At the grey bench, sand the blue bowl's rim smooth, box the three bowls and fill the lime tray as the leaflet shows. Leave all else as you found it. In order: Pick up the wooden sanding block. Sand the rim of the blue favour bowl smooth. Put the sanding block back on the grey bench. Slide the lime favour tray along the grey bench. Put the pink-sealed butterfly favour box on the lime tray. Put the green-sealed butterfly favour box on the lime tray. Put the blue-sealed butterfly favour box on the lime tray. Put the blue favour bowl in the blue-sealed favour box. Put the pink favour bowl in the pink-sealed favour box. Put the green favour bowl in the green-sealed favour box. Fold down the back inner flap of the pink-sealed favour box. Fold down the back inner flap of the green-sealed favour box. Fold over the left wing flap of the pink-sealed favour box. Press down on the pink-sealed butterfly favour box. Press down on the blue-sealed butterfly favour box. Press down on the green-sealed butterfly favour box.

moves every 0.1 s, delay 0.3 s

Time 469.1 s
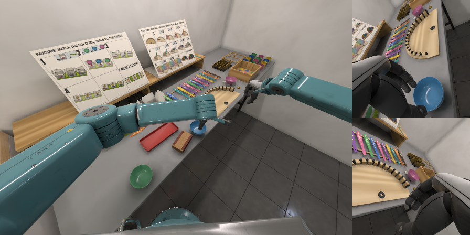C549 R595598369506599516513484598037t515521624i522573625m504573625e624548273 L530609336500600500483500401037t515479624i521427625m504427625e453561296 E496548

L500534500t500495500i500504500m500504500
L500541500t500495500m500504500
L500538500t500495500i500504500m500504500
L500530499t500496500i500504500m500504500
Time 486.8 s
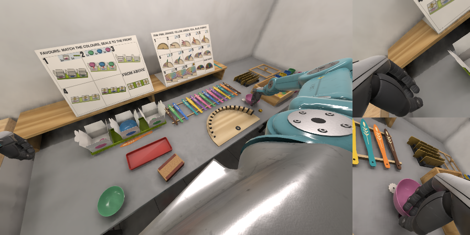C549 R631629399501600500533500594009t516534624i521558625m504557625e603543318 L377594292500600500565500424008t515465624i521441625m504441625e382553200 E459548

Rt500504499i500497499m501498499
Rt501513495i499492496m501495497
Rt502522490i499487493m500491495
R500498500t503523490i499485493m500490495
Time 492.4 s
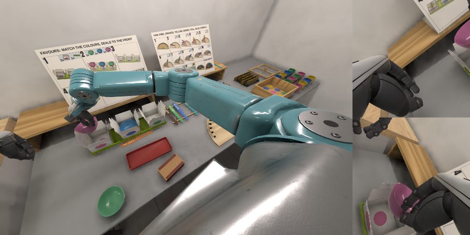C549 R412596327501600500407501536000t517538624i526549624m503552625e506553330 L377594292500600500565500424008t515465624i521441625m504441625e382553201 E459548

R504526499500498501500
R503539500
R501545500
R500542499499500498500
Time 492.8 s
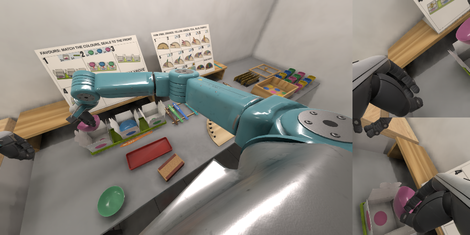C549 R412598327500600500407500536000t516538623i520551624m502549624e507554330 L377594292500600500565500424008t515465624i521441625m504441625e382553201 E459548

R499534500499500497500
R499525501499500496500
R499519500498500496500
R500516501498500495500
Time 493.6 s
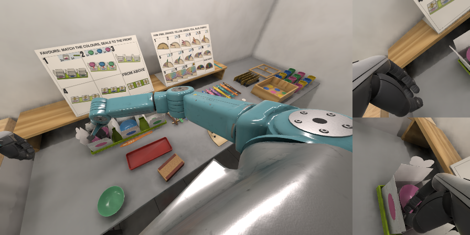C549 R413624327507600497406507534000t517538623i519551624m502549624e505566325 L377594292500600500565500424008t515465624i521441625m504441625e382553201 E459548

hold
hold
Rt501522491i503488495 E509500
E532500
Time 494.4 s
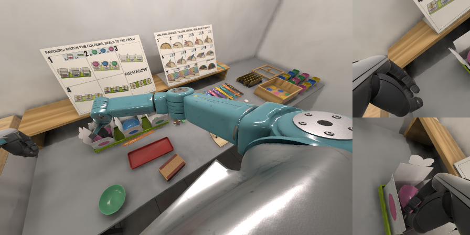C549 R415625329509600496407510536000t516538623i519551625m502549624e505566324 L378594294500600500564500423008t515465624i521441625m504441625e382553203 E460548

Ri503488495m500495498 E597500
E564500
hold
Ri498486493m500494497
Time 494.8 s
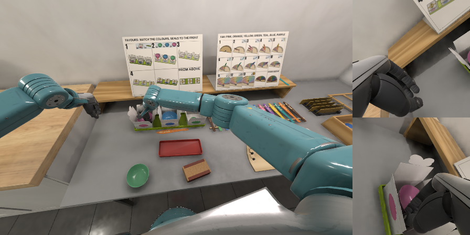C549 R461625355506600493429510570000t516538623i517550624m505549624e542566314 L414594338500600500528500404008t515465624i521441625m504441625e381553252 E483548

hold
hold
hold
hold
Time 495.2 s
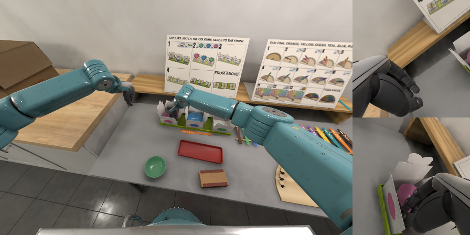C549 R498625361504600491452510587000t517538624i523551625m504549624e564566299 L447594358500600500500500400008t515465624i521441625m504441625e392553285 E500548

R500503498t498520492i497487494m501495497
R500502499t499508497i498495498m500498499
Rt500499500i500501500m499500500
R500501500t500499500m500501500
R499502500t500498500i501502500m500502500
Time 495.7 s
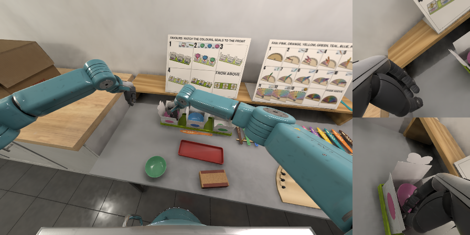C549 R498625361504600491452510587000t517538624i523551625m504550624e565566299 L448594358500600500500500400008t515465624i521441625m504441625e392553285 E500548

R499502501t500497500i501502500m500503500
Ri501503500
R499501501t500498500
Ri500501500
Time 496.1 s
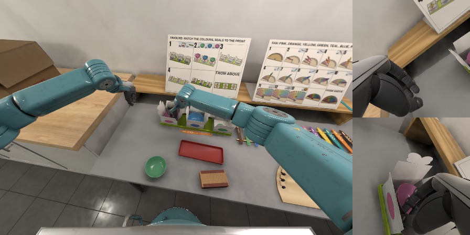C549 R498625361504599491452510587001t517536624i523552625m504551624e564566299 L448594358500600500500500400008t515465624i521441625m504441625e392553285 E500548

R500498500t501498500
R500490500e503492503
R500479500501500500500
R500463499503500502500t500501500i500501500m500501500
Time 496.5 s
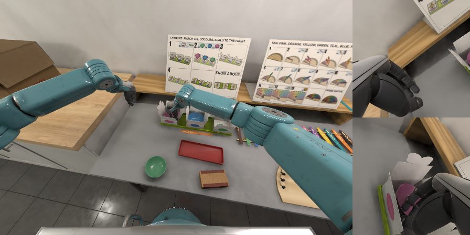C549 R498625361504599491452510587006t517534623i524555625m504553625e564566299 L448594358500600500500500400008t515465624i521441625m504441625e392553285 E500548

R501453497506499503500t499502500i499503500m500505500
R500456488506495503500t498502501i498503501
R498467477504490503500i498503501
R496484467502485502500m501502501e523495497
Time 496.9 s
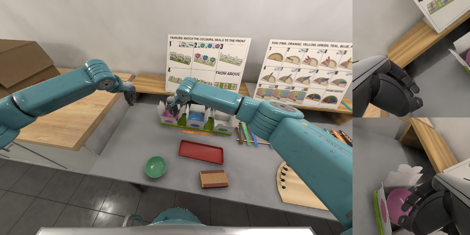C549 R498614361503600494452506587007t517533623i523555625m504554624e567561300 L448594358500600500500500400008t515465624i521441625m504441625e393553285 E500548

R495497461501482501500
R495504458500481500500
R494506457499481500500
R494506457499481500500
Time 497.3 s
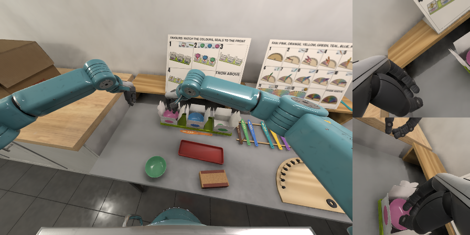C549 R497603351500600500438499578009t516534624i521559625m504559625e577557300 L448594358500600500500500400008t515465624i521441625m504441625e392553285 E500548

R495505458499481500500
R495505458499480500500
R495505458499480500500e507501497
R495505458499481500500
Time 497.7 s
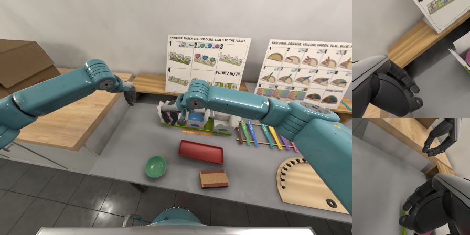C549 R494604333500600501419499559010t516534624i521559626m505559625e583560298 L448594358500600500500500400008t515465624i521441625m504441625e392553285 E500548

R495504459500481500500
R494505458500481500500
R494505459499481500500
R494505458499481500500
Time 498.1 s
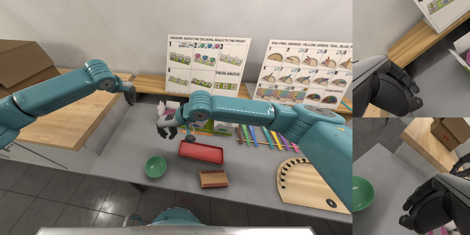C549 R492607315500600500406500534010t516534624i521559626m505559625e586561296 L448594358500600500500500400008t515465624i521441625m504441625e392553285 E500548

R495505461500482500500
R497503475500489500500
R499501491
hold
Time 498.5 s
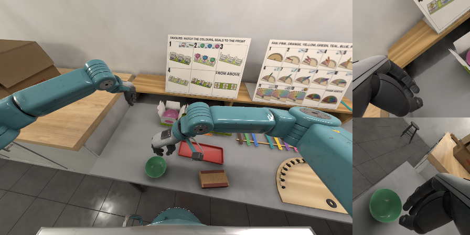C549 R490608300500600500400500510010t516534624i521559626m505559625e586563296 L448594358500600500500500400008t515465624i521441625m504441625e392553285 E500548

R500500501499500500500
hold
hold
R501517501t499495500i500506500m500505500
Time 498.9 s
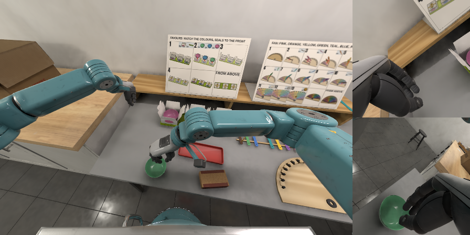C549 R489609293500600500400500500010t516534624i521559626m505559625e585564295 L448594358500600500500500400008t515465624i521441625m504441625e392553285 E500548

R501533501m500506500e500513495
R502540502500500499500e500516493
R501536502t500498500e499516493
R501529501
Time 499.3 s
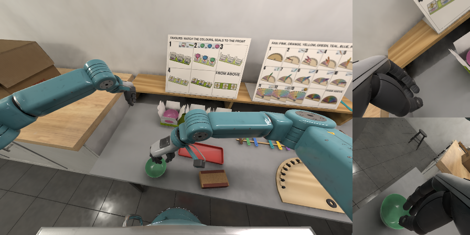C549 R489614293500600499400500500015t515532624i521562625m505562625e585565295 L448594358500600500500500400008t515465624i521441625m504441625e393553285 E500548

R500520500
R500510500
hold
R500500500
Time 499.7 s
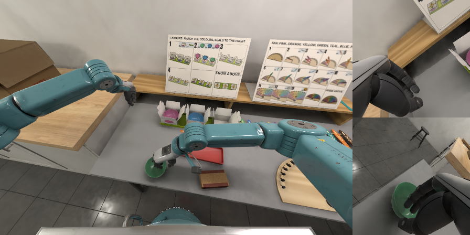C549 R490627294500600499400500500020t515529624i521565626m504565625e585571292 L448594358500600500500500400008t515465624i521441625m504441625e392553285 E500548

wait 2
Rt500505500i500494500m500495500
hold
Rt500505500i500494500m500495500
Rt500505500i500494500m500495500
Rt500504500i500494500m500495500
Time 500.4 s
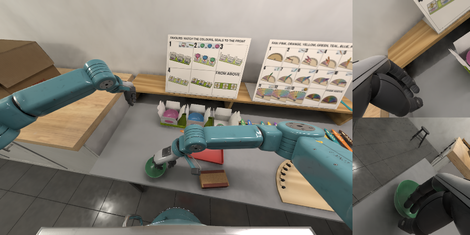C549 R490629294500600500400500500019t515530624i521563626m504564625e585573292 L448594358500600500500500400008t515465624i521441625m504441625e392553285 E500548

Rt500504500i500494500m500495500
Rt500505500i500495500m500494500
Rt500505500m500495500
R500497500t501509497i499493497m500498498
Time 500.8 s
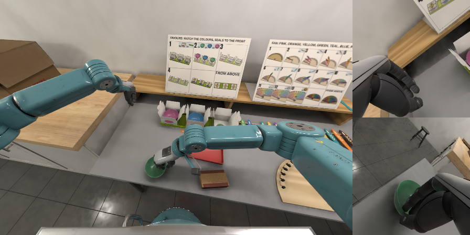C549 R490629294500600500400500500005t515537624i521555626m505557626e585573292 L448594358500600500500500400008t515465624i521441625m504441625e392553285 E500548

R500493500t502518492i498487494m500496496
R500484500t503526487i498482491m500493495
R500473500t503524489
R505465503500502500500m500492496
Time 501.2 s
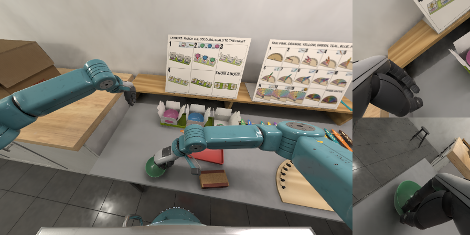C549 R490629294500600500400500500000t515538625i521552626m504553626e585573292 L448594358500600500500500400008t515465624i521441625m504441625e392553285 E500548

R512460508500506500500i499482492
R520459513500509500500
R526459516500512500500
R530460519500514500500
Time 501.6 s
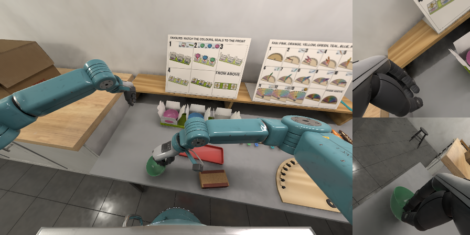C549 R490620294500600500400500500000t515541623i520551625m504553625e586568294 L448594358500600500500500400008t515465624i521441625m504441625e392553285 E500548

R531460520500515499500e527472493
R532463521500515499500e527473491
R535468523500516500500
R540476525500516500500
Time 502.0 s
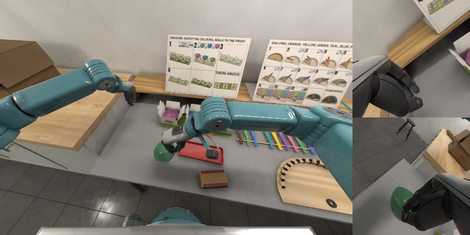C549 R499603300500600500401500515000t515541624i521551626m503553625e596558292 L448594358500600500500500400008t515465624i521441625m504441625e392553285 E500548

R543485528500516500500
R545493529500515500500
R545498529500515499500
R545499529500515499500
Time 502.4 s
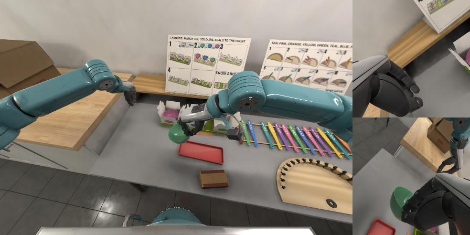C549 R513588309500600500407500537000t515541624i521551626m503553625e608549287 L448594358500600500500500400008t515465624i521441625m504441625e393553285 E500548

R546500530500515500500
R546500530500515500500
R546500529500515500500e512494484
R545503529500515499500e510494487
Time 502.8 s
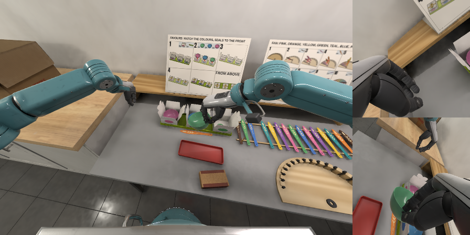C549 R535585322500600500419500559000t515541624i521551626m503553625e618547277 L448594358500600500500500400008t515465624i521441625m504441625e392553285 E500548

R545506529500515499500
R542515527500515500500
R538526524501515500500
R527527517501512500500
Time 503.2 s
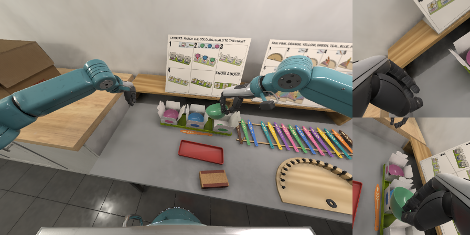C549 R554586335500600500434500575000t515541624i521551626m503553625e624545270 L448594358500600500500500400008t515465624i521441625m504441625e392553285 E500548

R513515508
R503503502500502499500
hold
hold
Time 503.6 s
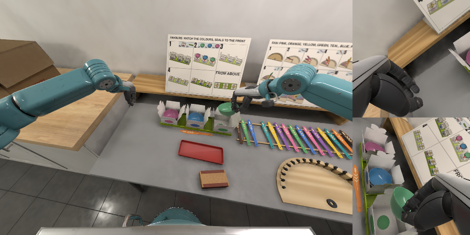C549 R569593344500600500449500586000t515541624i521551626m503553625e626548267 L448594358500600500500500400008t515465624i521441625m504441625e392553285 E500548

R501514499501500500500
R502528499501501501500
R502539499
R501543500
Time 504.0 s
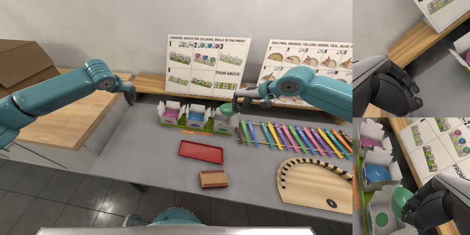C549 R571595345500600500452501588000t515541624i521551626m503553625e626548267 L448594358500600500500500400008t515465624i521441625m504441625e392553285 E500548

R500541500499500499500
R499534501498500498500
R499525501497500498500e493505508
R500518500496500498500
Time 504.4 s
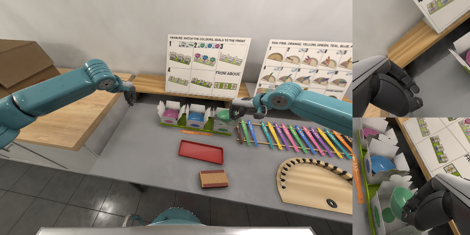C549 R571610345500600500453500588000t515541624i521551626m503553625e625553266 L448594358500600500500500400008t515465624i521441625m504441625e392553285 E500548

R500514501496500497500
R499514500495500497500i498481491m501493497
R499510500
hold
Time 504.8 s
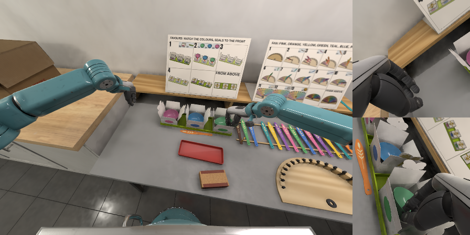C549 R571621345502600496453505588000t515541624i521551626m503553625e623557269 L448594358500600500500500400008t515465624i521441625m504441625e392553285 E500548

hold
hold
R500500501t501513495i500491496m500497498 L521504502503503500500t500507500i500494500m500493500
Rt499500500i500499500m500500501 L542508503507505499500t500513500i500488500m500488500
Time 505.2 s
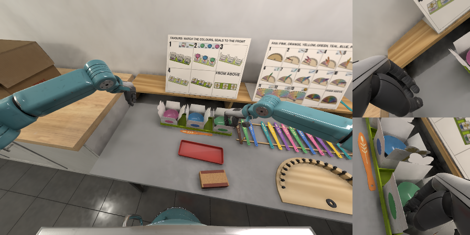C549 R571625345505600491453510588000t515540624i520550625m504552625e621558271 L448595358500600500500500400008t515465624i521441625m504441625e393553285 E500548

R500501502t500499500i500501500m500501500 L553510503508507499500t500517500i500484500m500485500
Rt500499500i499502500m500502500 L552509504509507499500t500518500i500482500m500484500
R499500501t500499500i500503500m500503500 L551509504509507499500t500518500i500482500m500482500e529510515
R499499501t501499499i500508501m500503500 L551509504509506499500t500518500i500482500m500481500
